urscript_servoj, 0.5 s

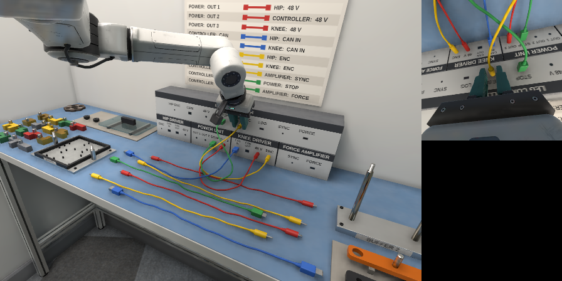R joints -58 75 98 104 -45 -63 -56, 887 28 133, 59 0 -81, 0 100 0, 23. Torso joints 528. Base. Camera 218 -197 407, 81 39 -44, 46 -89 4
servoj([-1.0088, 1.3086, 1.7057, 1.8114, -0.7786, -1.1069, -0.9723])
rq_move(194)
set_torso([0.528])
set_base([0.000, 0.000, 0.0000])

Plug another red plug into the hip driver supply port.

servoj([-1.0212, 1.3355, 1.6853, 1.8721, -0.7812, -1.1764, -1.0457])
set_torso([0.529])
